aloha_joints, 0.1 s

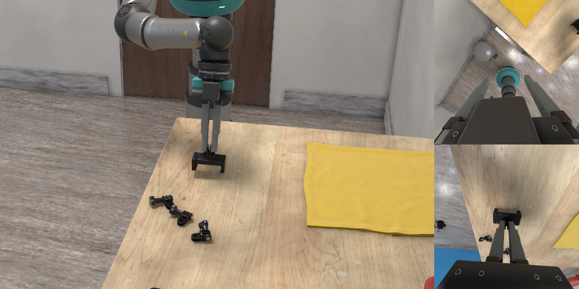R joints 55 44 -39 72 43 -94 55, 528 -384 945, 22 -22 -95, 70 71 0, 9. L joints 102 11 -69 79 -82 115 -107, 401 -15 1181, 0 0 -100, 0 -100 0, 80. Torso joints 279. Camera 1574 -1158 1665, -70 53 -48, 60 80 2
[1.783, 0.187, -1.200, 1.385, -1.424, 2.007, -1.871, 1.00, 0.962, 0.769, -0.680, 1.256, 0.750, -1.637, 0.958, 0.11, 0.279]

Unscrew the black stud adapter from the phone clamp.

[1.785, 0.187, -1.199, 1.383, -1.424, 2.009, -1.872, 1.00, 0.917, 0.795, -0.683, 1.354, 0.770, -1.660, 1.021, 0.00, 0.278]
